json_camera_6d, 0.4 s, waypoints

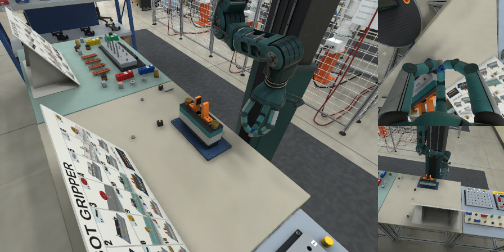R 200 12 650, -28 87 41, -54 21 -81, 12, tips 0 -15 151, 13 7 151, -12 7 150. Base. Camera 551, 4 -73 -68
{"arm": {"position": [0.200, 0.012, 0.650], "rotation": [0.791, 0.453, -0.411, -0.543, 0.211, -0.813], "gripper": 0.012, "thumb": [0.000, -0.015, 0.151], "index": [0.013, 0.007, 0.151], "middle": [-0.012, 0.007, 0.150]}, "base": [0.000, 0.000, 0.000]}

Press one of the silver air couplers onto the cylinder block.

{"arm": {"position": [0.127, -0.020, 0.681], "rotation": [0.635, 0.550, -0.543, -0.704, 0.121, -0.700], "gripper": 0.000, "thumb": [0.000, -0.008, 0.148], "index": [0.003, 0.002, 0.146], "middle": [-0.001, 0.002, 0.145]}, "base": [0.000, 0.000, 0.000]}
